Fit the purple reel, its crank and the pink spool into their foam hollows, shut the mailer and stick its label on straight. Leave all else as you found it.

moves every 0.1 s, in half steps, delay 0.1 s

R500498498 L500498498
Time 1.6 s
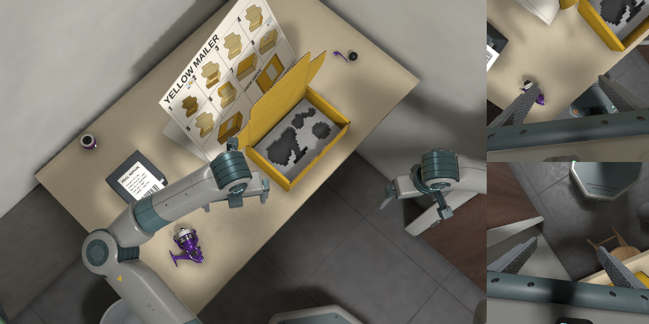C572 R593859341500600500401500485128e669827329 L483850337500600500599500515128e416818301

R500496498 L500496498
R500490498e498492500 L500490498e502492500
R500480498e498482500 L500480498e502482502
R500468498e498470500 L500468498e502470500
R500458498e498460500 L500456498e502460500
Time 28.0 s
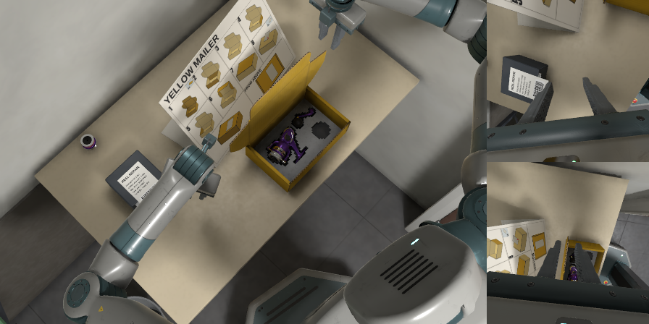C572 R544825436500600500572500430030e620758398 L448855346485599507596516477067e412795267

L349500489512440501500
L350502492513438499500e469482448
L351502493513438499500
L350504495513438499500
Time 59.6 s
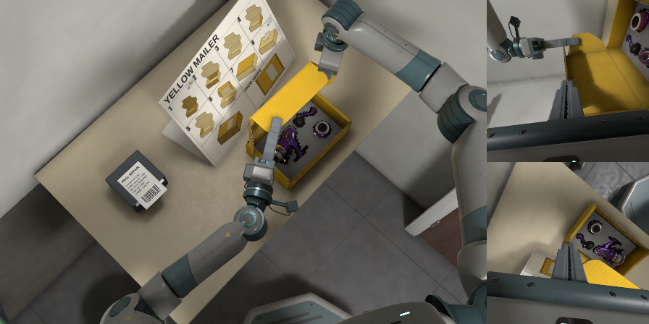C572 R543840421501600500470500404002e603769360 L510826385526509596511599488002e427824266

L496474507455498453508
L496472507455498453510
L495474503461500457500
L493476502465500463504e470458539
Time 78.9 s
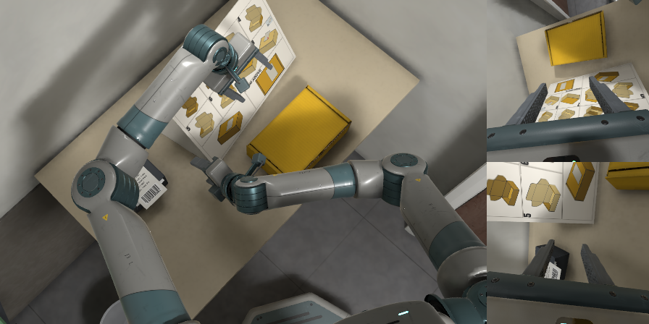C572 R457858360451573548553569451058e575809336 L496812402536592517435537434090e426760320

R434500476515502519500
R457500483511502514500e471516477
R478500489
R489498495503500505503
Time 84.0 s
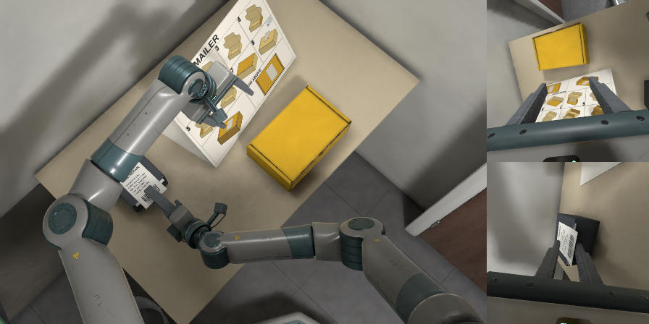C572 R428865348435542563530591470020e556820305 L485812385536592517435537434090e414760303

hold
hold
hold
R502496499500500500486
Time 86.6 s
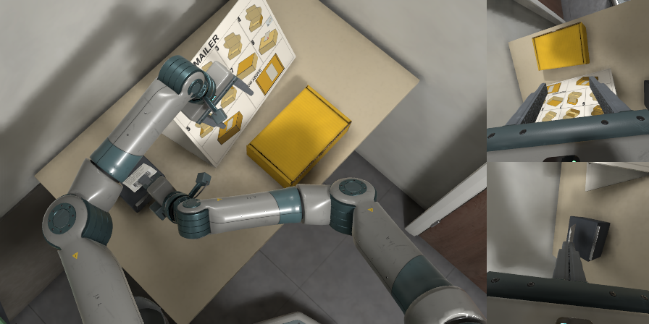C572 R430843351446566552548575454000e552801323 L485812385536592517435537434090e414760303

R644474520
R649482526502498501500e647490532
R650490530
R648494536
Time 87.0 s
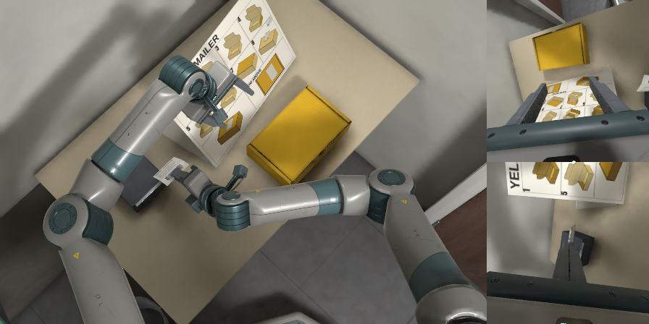C572 R456839356446566552548575455000e574800328 L485812385536592517435537434090e414760303

R646498542
R644500547
R643502553499500502500
R641502559
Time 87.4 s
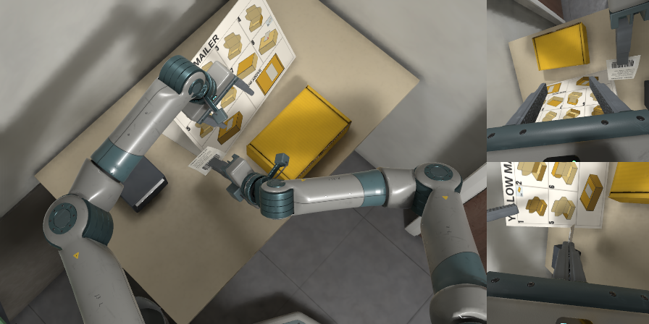C572 R479840364445566552548575455000e597797329 L485812385536592517435537434090e414760303

R637504564
R635506565502500501500
R632508567e618446483
R634506569
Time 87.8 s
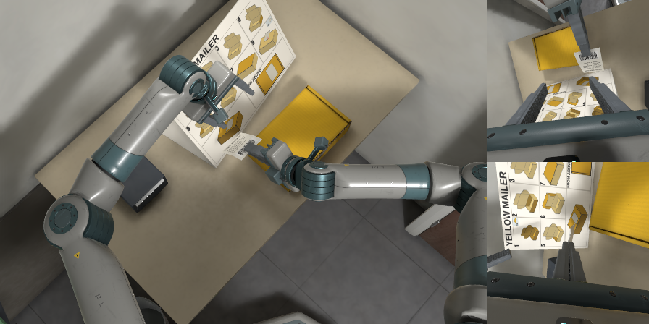C572 R497841373445565552547576455000e618790326 L485812385536592517435537434090e414760303

R636504570502500501500
R634504569
R624502566
R608500559
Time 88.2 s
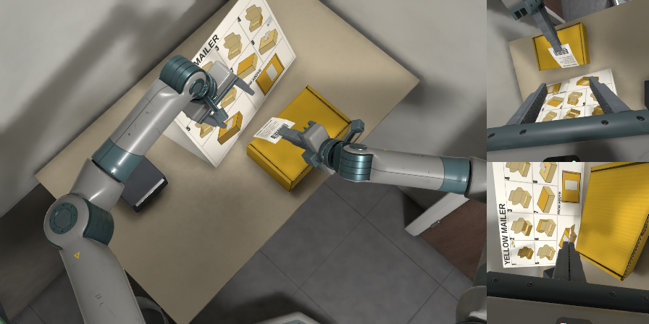C572 R518842384445565553547576456000e635781322 L485812385536592517435537434090e414760303

R588500549
R565498534
R542496521
R522496511
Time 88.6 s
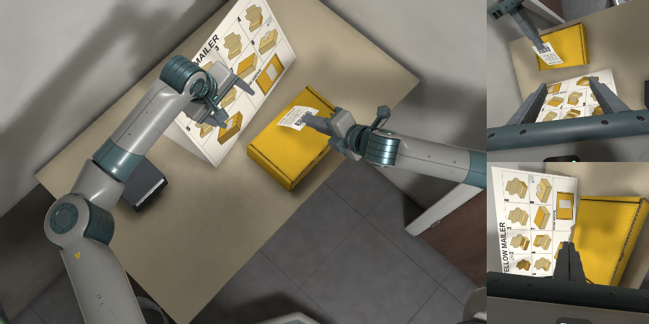C572 R531842391445564553547576456000e642775320 L486812385536592516435537434090e414760303

hold
hold
R501498498
hold
hold
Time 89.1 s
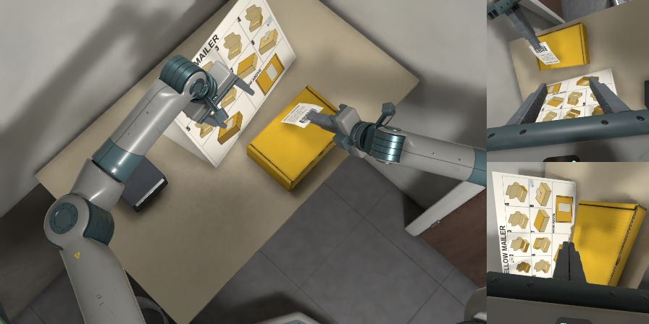C572 R532842392445565553547576456000e643775320 L485812385536592516435537434090e414760303

hold
hold
R497498497
R495498496
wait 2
R497498495502498501500
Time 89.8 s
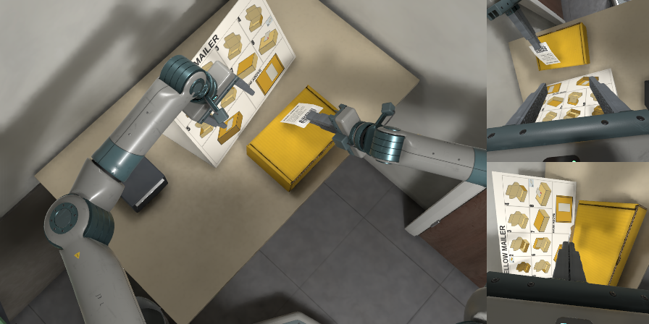C572 R532842392445565553547576456000e642775320 L485812385536592516435537434090e414760303

hold
hold
R499496498500500500500
R501500498
R502508499500502500500
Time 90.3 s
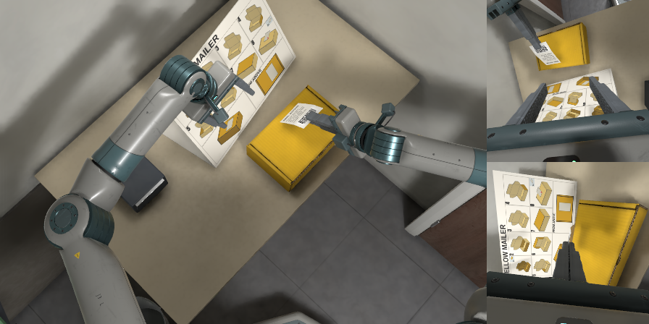C572 R532842392444564553547577456000e643775320 L486812385536592516435537434090e414760303

R502518499
R502522499
R503522497500502500500
R503520497
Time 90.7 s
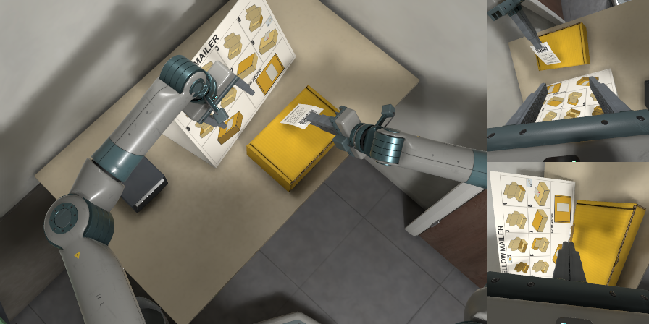C572 R532845392445564553547577456000e642777319 L485812385536592516435537434090e414760303

R505520491
R510522486
R513526483
R516530480
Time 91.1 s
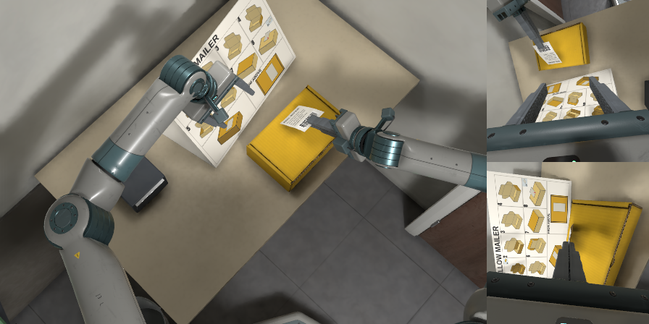C572 R533849391445564553546577456000e643779317 L485812385536592516435537434090e414760303

R516536480
R514540481
R511542483
R508542486
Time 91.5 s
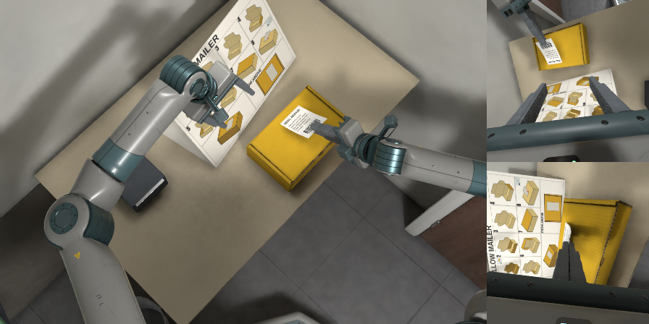C572 R536855388445564553546577455000e644782314 L486812385536592516435537434090e414760303

R507538490
R504534495
R503526497
hold
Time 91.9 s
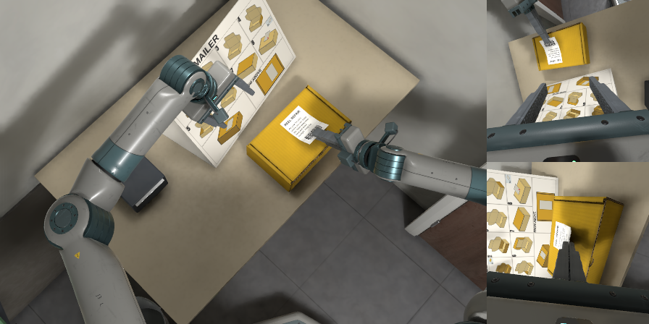C572 R537862387445564553546577456000e643785313 L485812385536592516435537434090e414760303

hold
R499500498
hold
hold
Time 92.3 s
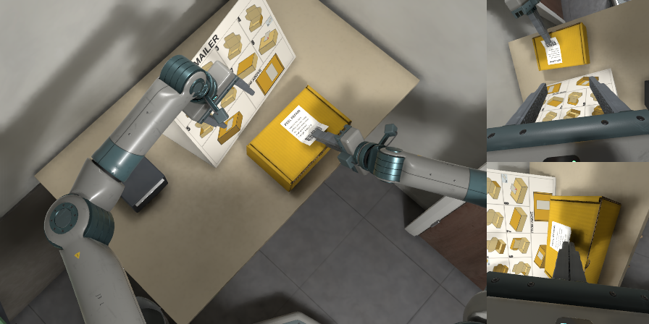C572 R537862387445564553546577456000e643786313 L485812385536592516435537434090e414760303

R499498498500500500514
R499498498500500500510
hold
hold
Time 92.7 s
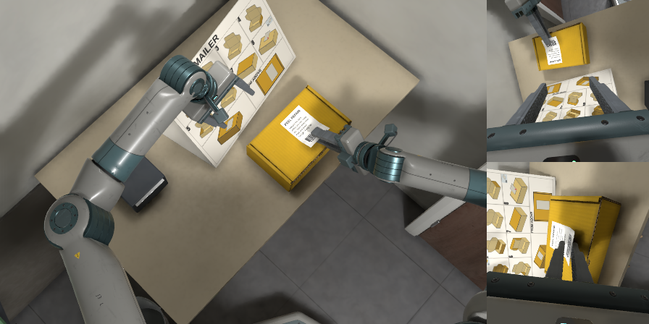C572 R537862387445564553546577455010e643786313 L486812385536592516435537434090e414760303

hold
hold
R505496491
R511492483
R517492478
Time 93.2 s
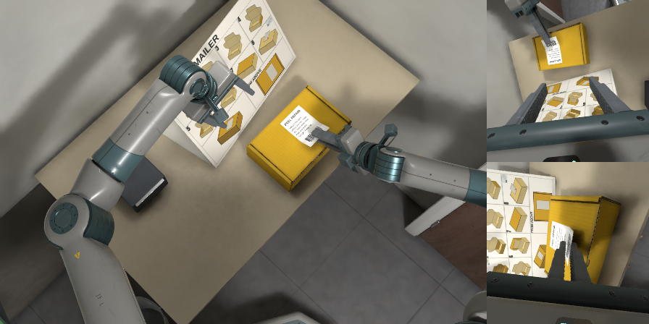C572 R538862387445564553546577456010e644786312 L485812385536592516435537434090e414760303

R522492475
R522492475
R521490477
R513490483
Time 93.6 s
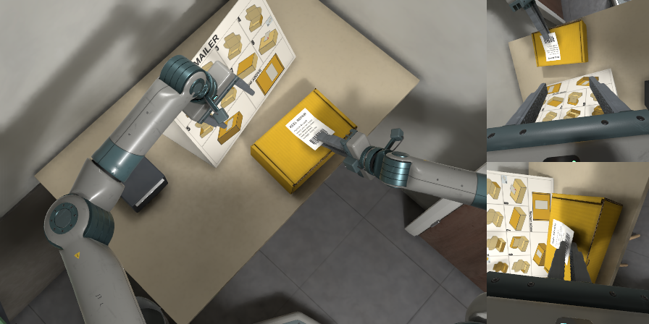C572 R541861383445564553546577455010e647784309 L486812385536592516435537434090e414760303

R507494490
hold
R499498496
hold
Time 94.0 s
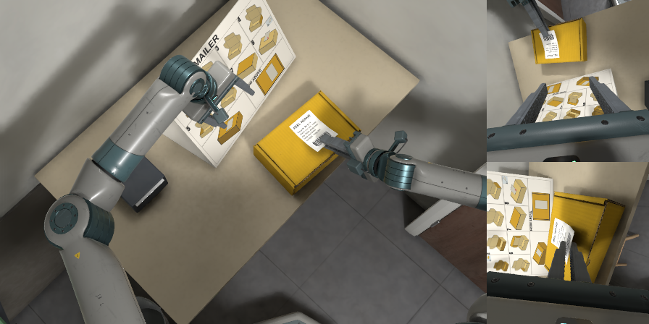C572 R543861382445564553546577455010e649784309 L485812385536592516435537434090e414760303

hold
R499498496
R502500494
R502500492
R503500490
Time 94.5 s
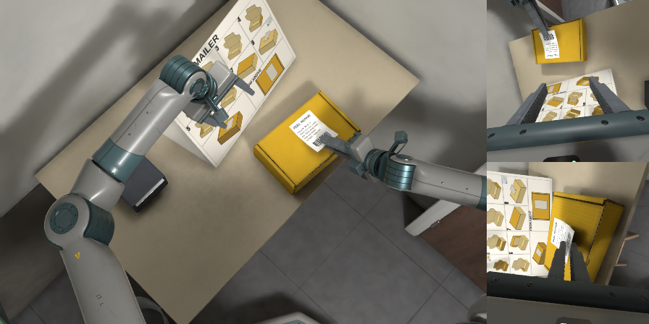C572 R543861382445564553546577455010e649784308 L486812385536592516435537434090e414760303

hold
hold
hold
hold
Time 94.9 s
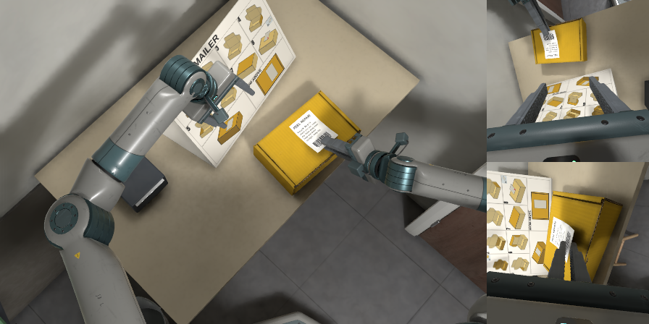C572 R543861381445564553546577455010e649784308 L486812385536592516435537434090e414760303

R505496491
R511494484
R515494479
R517494478
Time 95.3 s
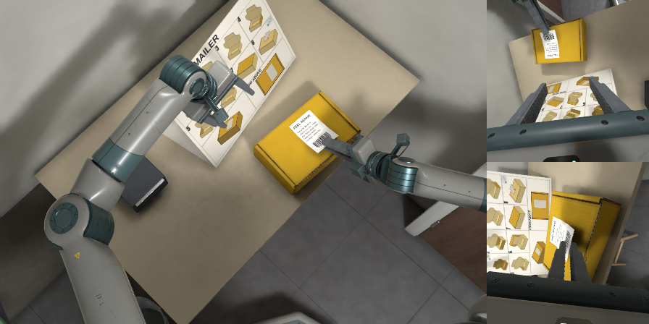C572 R545861380445564553546577455010e651784307 L485812385536592516435537434090e414760303

R511496483
hold
hold
hold
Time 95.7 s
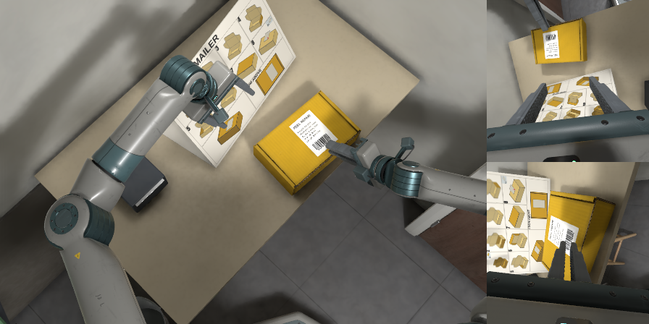C572 R546861378445564553546577455010e652783305 L485812385536592516435537434090e414760303

R496482499500500500503
R491468503500500500496
R477468520499502498500
R461480539495506496495
R445498559493510494500
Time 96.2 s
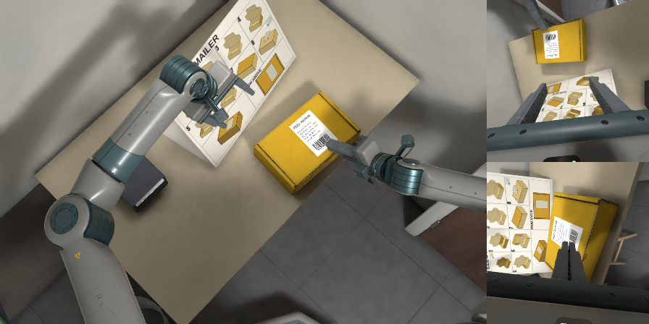C572 R545857380445565553546576455000e651782308 L486812385536592517435537434090e414760303

R437510571492512491500
R437516571492512491500
R442520562494510492500
R455522547495508494500
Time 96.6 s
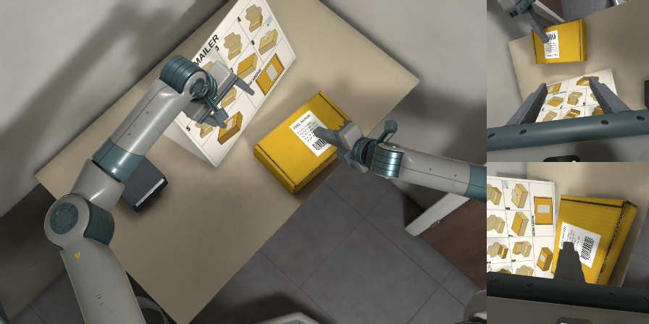C572 R534859392452569553546572448000e638784318 L485812386536592516435537434090e414760303

R467524534
R482526518
R489526507
R496518501
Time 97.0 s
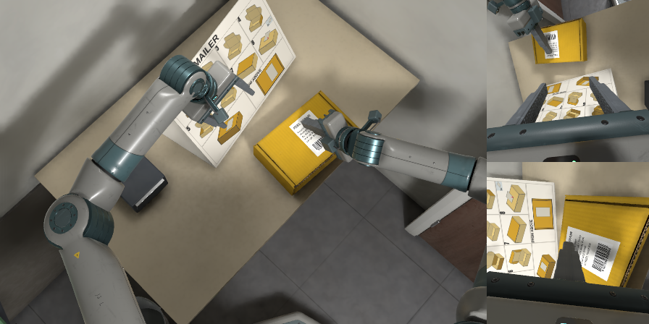C572 R530863397454571553546571446000e631787321 L485812385536592517435537434090e414760303

hold
R499494498
R502484494
R511482483
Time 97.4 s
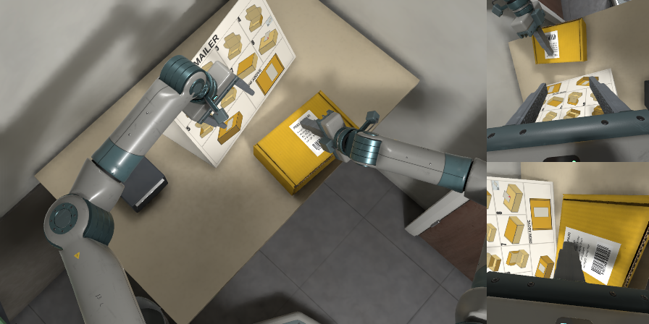C572 R530864397454571554546571447000e631787321 L485812385536592517435537434090e414760303

R523484471
R533494460
R533502458
R526510468
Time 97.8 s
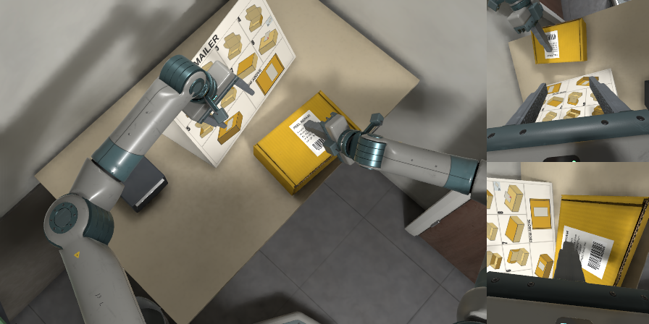C572 R534863393454571553546571446000e636786318 L486812385536592516435537434090e414760303

R514518481
hold
hold
R499496498
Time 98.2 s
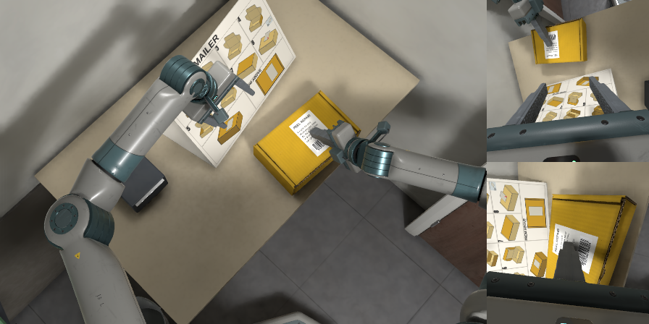C572 R536865390454570554546571447000e638787316 L485812385536592516435537434090e414760303

R502488494
R511486483
R522486469
R531494459
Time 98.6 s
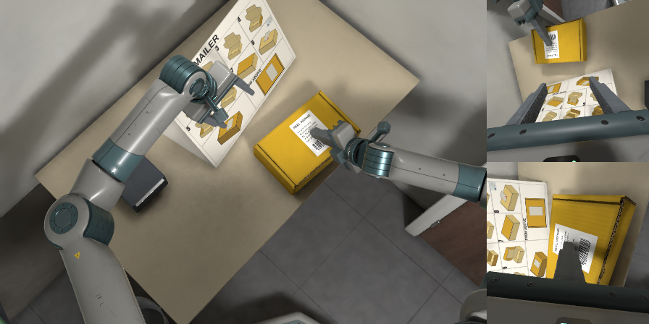C572 R537864389454571554546571447000e640786315 L485812385536592516435537434090e414760303

R530500455
R522510467
R512516481
R502514492
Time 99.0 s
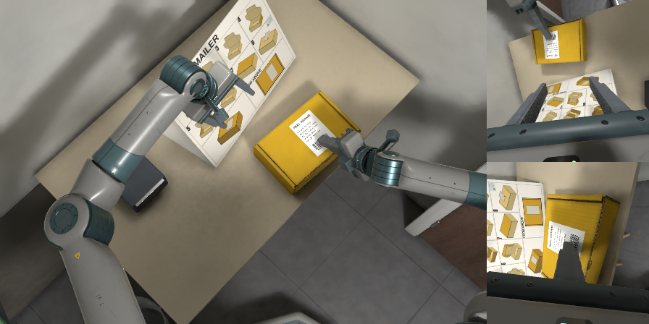C572 R542864383454571553546571447000e644786311 L486812385536592517435537434090e414760303

hold
R501498498
R501486498500500500514
R504464495500500500511
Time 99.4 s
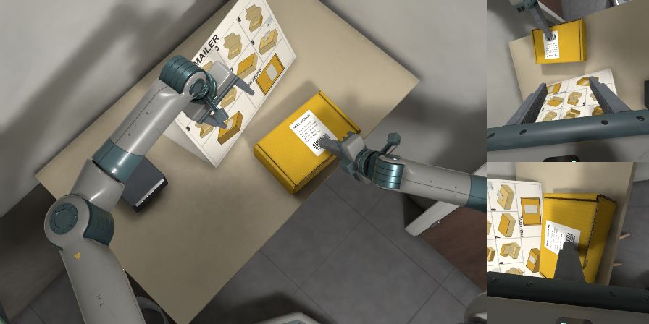C572 R542865383453570554546571447000e644787311 L485812385536592516435537434090e414760303

R507438492500500500527
R511418484
R511406483500500500526
R512412481
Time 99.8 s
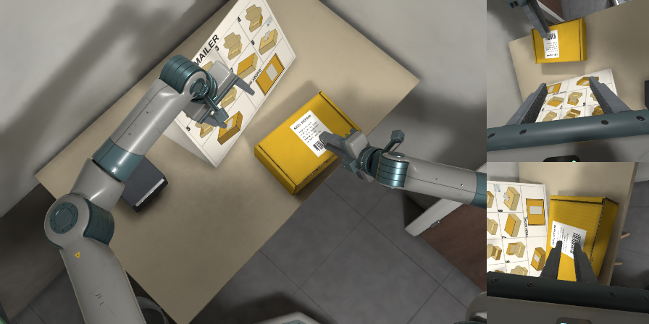C572 R543856382454570554546571447037e649781311 L486812385536592516435537434090e414760303

R510422482500500500503
R507442485e513464506
R503460489
R500476492
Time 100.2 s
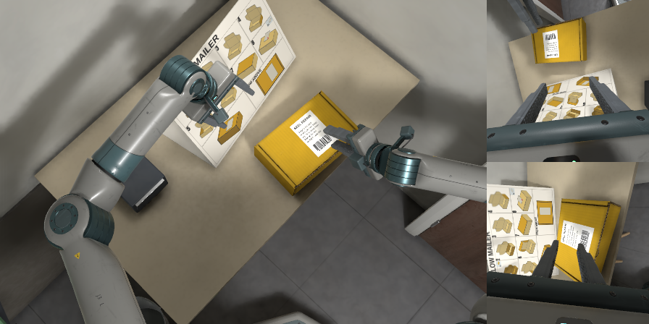C572 R545845379454570554546571447040e652774311 L485812385536592516435537434090e414760303

hold
hold
hold
hold
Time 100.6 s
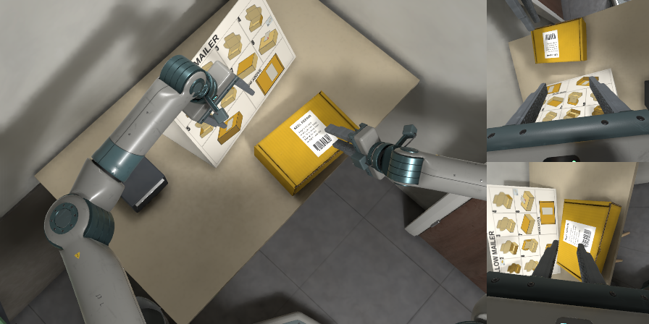C572 R545843379454570554546571447040e653773311 L486812385536592516435537434090e414760303

hold
hold
hold
hold
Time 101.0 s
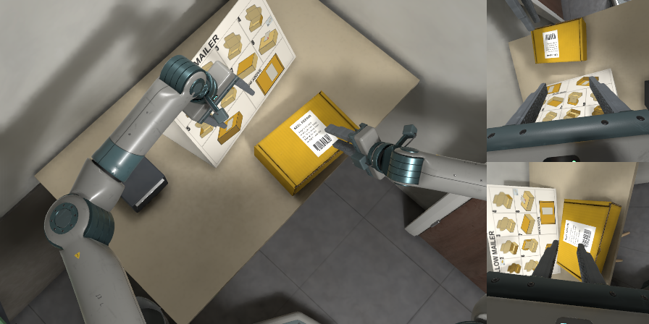C572 R545843379453570554546571447040e653773311 L486812385536592516435537434090e414760303

hold
hold
hold
hold
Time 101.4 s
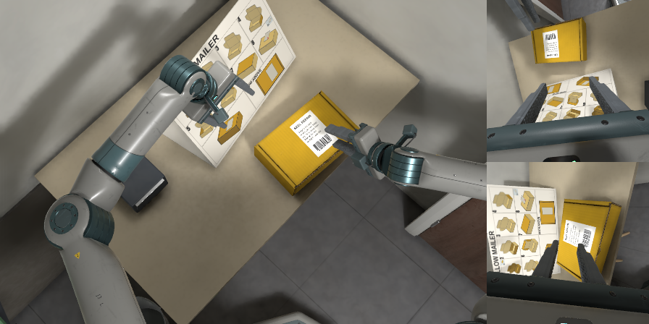C572 R545843379453570554546571447040e653773311 L486812385536592516435537434090e414760303

done
